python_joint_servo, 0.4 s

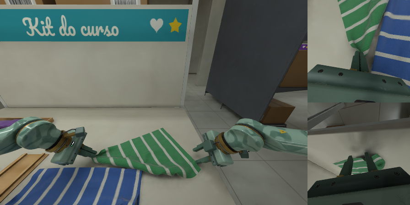R joints 122 60 -113 120 -107 53 -48, 543 -187 825, 31 42 -85, -94 0 -34, 36. L joints 108 72 -95 118 -105 64 113, 542 256 835, 32 -42 -85, -94 0 -35, 2. Torso joints 158. Base. Head 0 26. Camera 246 0 1220, 90 0 -44, 0 -100 0
right.servo_j([2.123, 1.053, -1.966, 2.096, -1.870, 0.931, -0.843])
right.gripper.move(0.036)
left.servo_j([1.891, 1.255, -1.650, 2.056, -1.832, 1.121, 1.968])
left.gripper.move(0.002)
torso.move(0.158)
base.move(0.000, 0.000, 0.000)
head.move(-0.001, 0.452)

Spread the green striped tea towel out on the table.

right.servo_j([2.173, 1.141, -1.952, 2.103, -1.794, 0.998, -0.978])
left.servo_j([1.892, 1.256, -1.649, 2.055, -1.830, 1.122, 1.965])
left.gripper.move(0.000)
head.move(-0.001, 0.454)
